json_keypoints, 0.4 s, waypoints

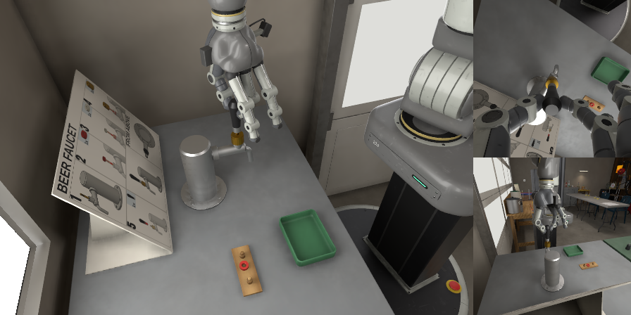R 432 -192 254, 1 0 -100, -27 96 0, 20, tips 0 -23 175, 30 95 176, 0 20 177, -30 94 176. Camera 647 355 678, -25 -67 -70, -91 41 -6
{"arm": {"points": [431.1, -192.5, 373.7, 437.2, -211.6, 253.7, 426.3, -173.1, 253.7], "thumb": [0.0, -23.2, 174.6], "index": [30.3, 94.7, 176.3], "middle": [0.0, 20.1, 176.6], "ring": [-30.3, 94.5, 176.3]}}

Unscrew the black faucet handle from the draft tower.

{"arm": {"points": [431.2, -192.6, 376.6, 437.9, -203.4, 256.6, 425.7, -181.3, 256.6], "thumb": [0.0, 9.6, 158.8], "index": [30.3, 94.3, 176.5], "middle": [0.0, -26.8, 148.7], "ring": [-30.3, 94.1, 176.5]}}
